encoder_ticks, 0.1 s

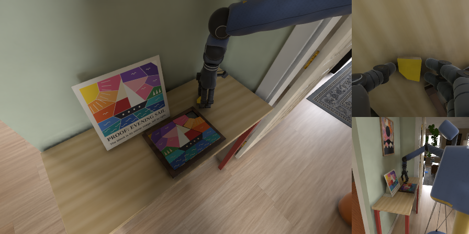R joints 108 36 -125 104 -64 8 -14, 759 -229 26, 0 0 -100, -99 17 0, 57, tips 0 -41 177, 15 39 178, -15 39 178. Torso joints 680. Base. Camera 249 84 629, 57 -21 -80, -26 -96 7
3277,2455,627,3234,1324,2139,1885,57,0,-41,177,15,39,178,-15,39,178,680,0,0,2048

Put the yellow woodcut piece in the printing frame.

3277,2455,628,3234,1324,2139,1886,50,0,-36,177,15,34,178,-15,33,178,680,0,0,2048
